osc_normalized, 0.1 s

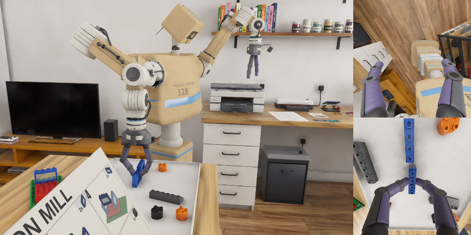R 203 -545 46, 0 0 -100, 93 38 0, 9, tips 0 -13 145, 0 13 146. L 343 222 306, 0 0 -100, 0 -100 0, 126, tips 0 75 146, 0 -74 147. Base. Camera 731 -1225 437, -48 84 -24, 87 50 1

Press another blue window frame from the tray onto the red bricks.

[0.000, -0.001, 0.036, 0.000, 0.000, 0.000, 1.00, 0.000, 0.000, 0.000, 0.000, -0.001, 0.006, 0.000, 0.000, 0.000, 0.000, 0.000, 0.000, -1.00, 0.000, 0.000, 0.000, 0.000, 0.000, 0.000, 0.000, 0.000, 0.000]
